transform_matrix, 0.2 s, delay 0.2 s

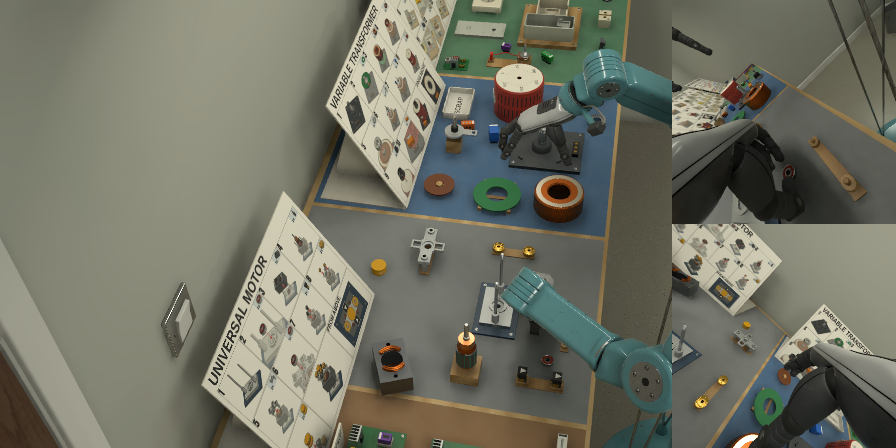R 419 -209 1048, 0 0 -100, 100 0 0, 96, tips 15 -12 123, 21 106 124, 4 106 125. L 369 23 859, 0 0 -100, -4 100 0, 14, tips 17 -25 105, 18 -65 106, 6 -44 73. Base. Camera 281 1126 2280, 27 -64 -72, -95 -29 -10
right matrix: 0.000 1.000 0.000 0.419 1.000 0.000 0.000 -0.209 0.000 0.000 -1.000 1.048; gripper: 0.096; thumb: 0.015 -0.012 0.123; index: 0.021 0.106 0.124; middle: 0.004 0.106 0.125
left matrix: -0.999 -0.036 0.002 0.369 -0.036 0.999 -0.005 0.023 -0.001 -0.005 -1.000 0.859; gripper: 0.014; thumb: 0.017 -0.025 0.105; index: 0.018 -0.065 0.106; middle: 0.006 -0.044 0.073
base: 0.000 0.000 0.000

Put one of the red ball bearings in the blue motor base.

left matrix: -0.999 -0.037 0.001 0.369 -0.037 0.999 -0.004 0.023 -0.001 -0.004 -1.000 0.849; gripper: 0.019; thumb: 0.017 -0.023 0.106; index: 0.017 -0.070 0.107; middle: 0.007 -0.044 0.075
